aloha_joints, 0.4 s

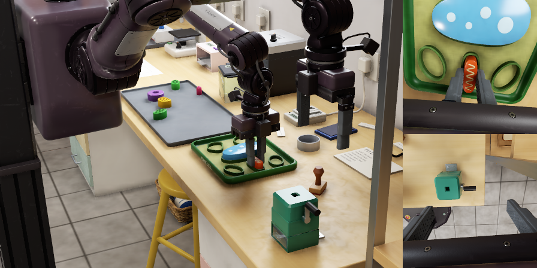R joints 2 126 0 102 -84 36 103, 380 -483 264, 0 0 -100, 0 -100 0, 110. L joints 99 -10 -114 73 -68 16 87, 456 -105 31, 0 0 -100, 100 5 0, 18. Torso joints 650. Base. Camera -243 -1351 713, 37 84 -39, 91 -42 -4
[1.735, -0.174, -1.985, 1.282, -1.184, 0.279, 1.524, 0.16, 0.042, 2.200, -0.006, 1.775, -1.466, 0.622, 1.794, 1.00, 0.650, 0.000, 0.000, 0.000]

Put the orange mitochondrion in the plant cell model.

[1.735, -0.177, -1.986, 1.283, -1.186, 0.272, 1.529, 0.30, 0.044, 2.200, -0.007, 1.777, -1.467, 0.622, 1.794, 1.00, 0.650, 0.000, 0.000, 0.000]
